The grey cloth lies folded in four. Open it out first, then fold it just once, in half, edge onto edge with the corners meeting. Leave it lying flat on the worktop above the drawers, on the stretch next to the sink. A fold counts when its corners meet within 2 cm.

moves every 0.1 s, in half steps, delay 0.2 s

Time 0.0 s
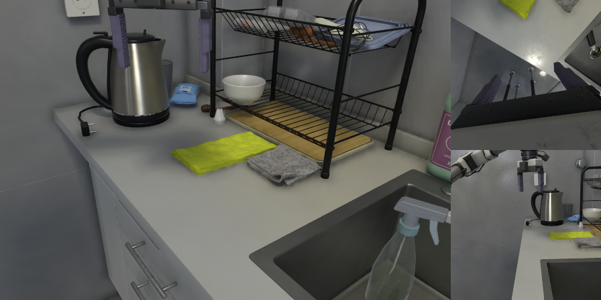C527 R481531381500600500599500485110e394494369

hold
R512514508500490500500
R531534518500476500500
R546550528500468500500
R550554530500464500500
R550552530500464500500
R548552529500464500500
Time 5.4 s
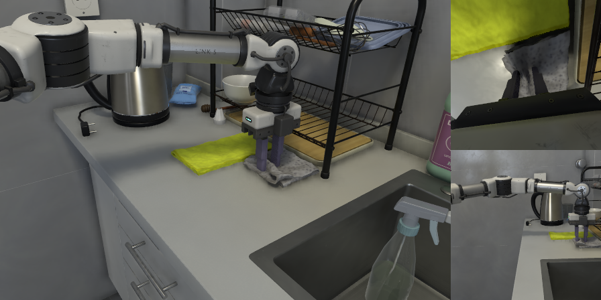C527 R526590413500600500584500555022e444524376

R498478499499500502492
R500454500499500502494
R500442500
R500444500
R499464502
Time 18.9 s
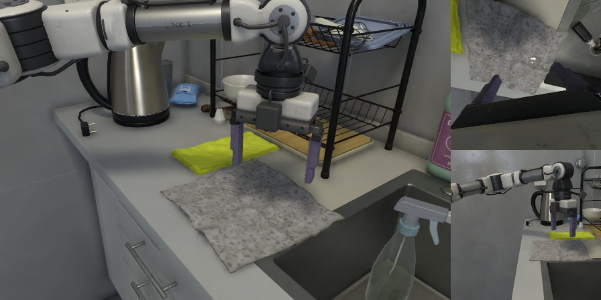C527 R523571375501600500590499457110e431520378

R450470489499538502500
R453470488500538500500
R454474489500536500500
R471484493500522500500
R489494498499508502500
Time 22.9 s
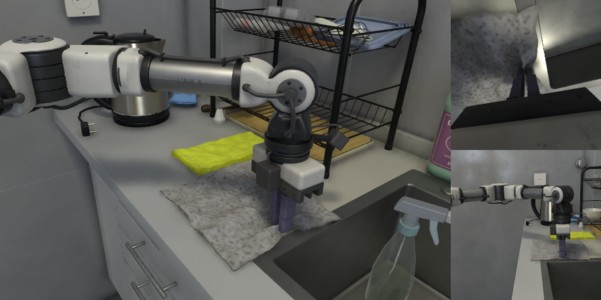C527 R527592366501600499554498416007e436532378

R492462512488500492500
R488450518485500490500
R487452520483500489500
R483460527483500489500e461500508
R480466535483498489500e460502507
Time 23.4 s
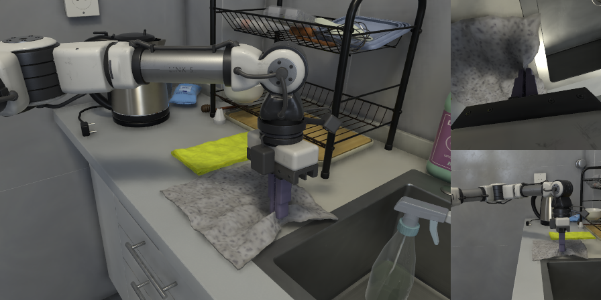C527 R525585368506600492554490416003e432532379

R478472538483498489500e461504505
R474480540483498489500e462518504
R473484542485500490500e463520502
R474488540487500491500e468518501
R485494526492500495500e478508500
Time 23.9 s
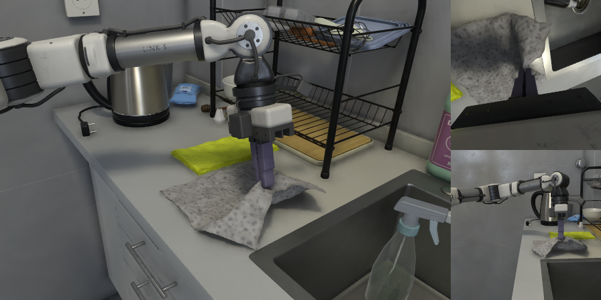C527 R520577377516596478553473419003e422534380

hold
hold
hold
hold
hold
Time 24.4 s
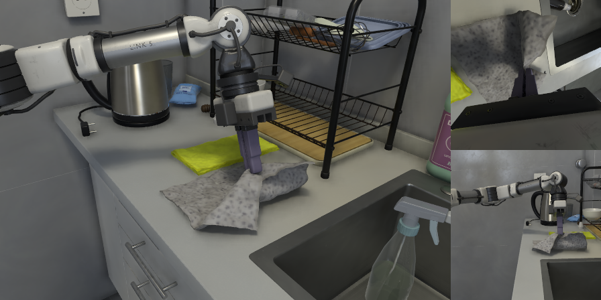C527 R516575382520594472551465421003e417536381

R500500500
R500500500498500499500
hold
hold
hold
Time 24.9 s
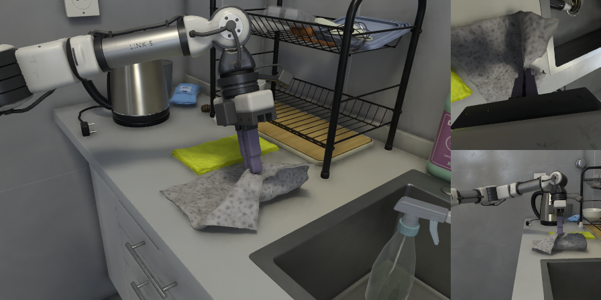C527 R516575382520594471551465421003e417536381

hold
R498502503
R488504518492498497500
R479508536485498493500
R473514545482498491500
R473520545485500490500
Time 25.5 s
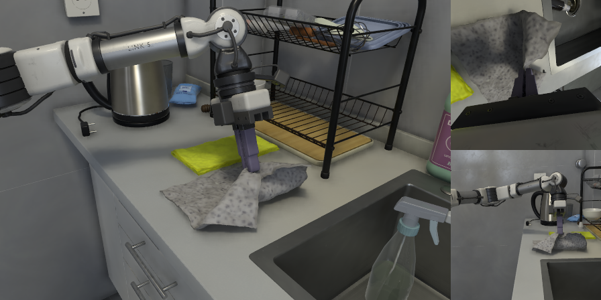C527 R515576383521593470551463422003e417537381

R474528540488500492500
R475536539492498495500
R479542532
R484542525e494516498
R490526515e496504500
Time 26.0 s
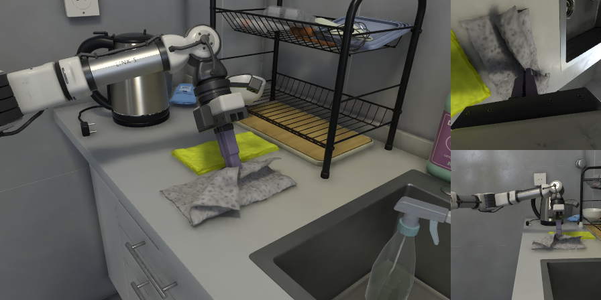C527 R508583395528587459549450429003e412545380

hold
hold
hold
hold
R500500500498500499500
hold
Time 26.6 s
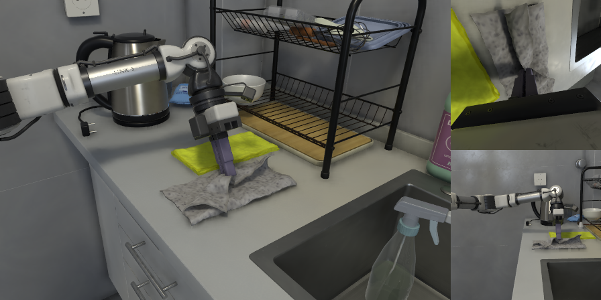C527 R506587398528587459549450428003e411547379

R500500500500500500527
hold
R498500499
hold
R500500500
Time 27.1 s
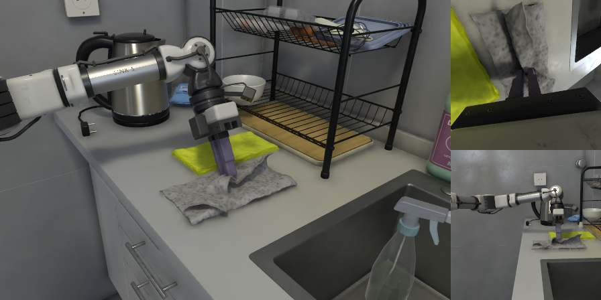C527 R506587398528587459549450428010e411547379

R486502507508500505500
R463502517520500513500
R453490522529500518500
R458474518531500522540
R470450509529500521540e492432505
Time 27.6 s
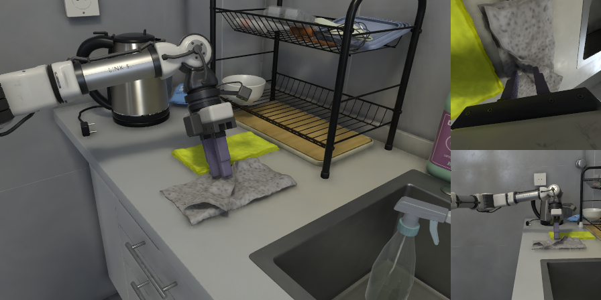C527 R501588400523591467552460425030e408546379

R479430499529500518540e496424502
R483416482525500516540e500426500
R487414465520500513540e499434497
R488416456516500513540e497434493
R487416454514500511540e503436492
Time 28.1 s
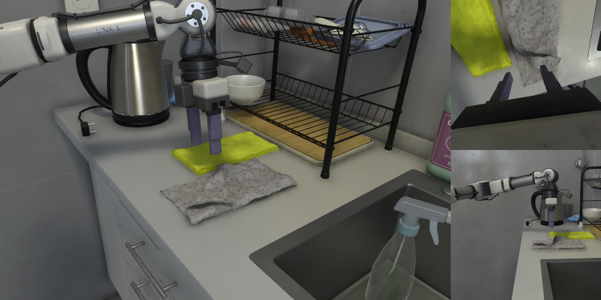C527 R495571399507599490556488418065e405529380

R491440466509500508500e500454493
R497474486505502503500
R498498499
hold
hold
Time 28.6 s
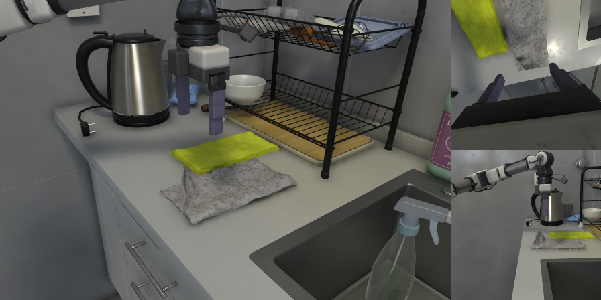C527 R493557391500600500556500417101e405516378

hold
hold
hold
hold
hold
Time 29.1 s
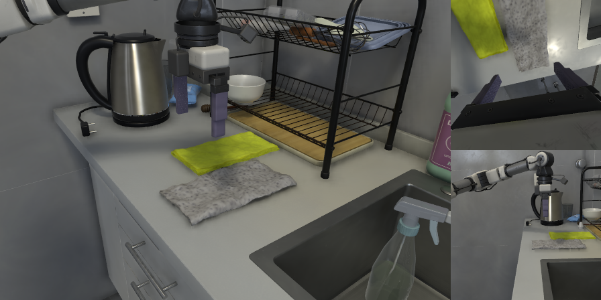C527 R493557391500600500556500417110e405516378

hold
hold
hold
hold
hold
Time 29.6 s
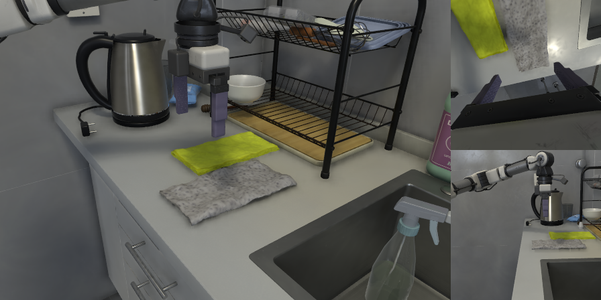C527 R493557391500600500556500417110e405516378

done
